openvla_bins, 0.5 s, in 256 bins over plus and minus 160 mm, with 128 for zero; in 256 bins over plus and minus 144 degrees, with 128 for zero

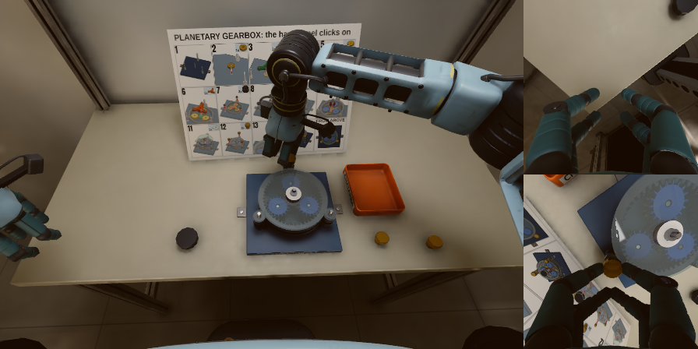R 47 -46 567, -1 57 82, -46 73 -51, 19, tips 19 -15 130, 19 20 130, -19 5 127, -19 -5 127. L -374 98 422, 0 56 83, 77 52 -36, 28, tips 19 22 131, 19 -23 131, -19 -22 131, -19 21 131. Base. Head -1 56. Camera 538, 0 -56 -83

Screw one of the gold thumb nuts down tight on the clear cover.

143 125 130 128 156 170 9 128 127 128 128 129 129 128 129 129 128 127 129 128 128 128 128 128 128 65 128 128 128 128 128 128 128 128 128 128 128 128 128 128 128 128 128
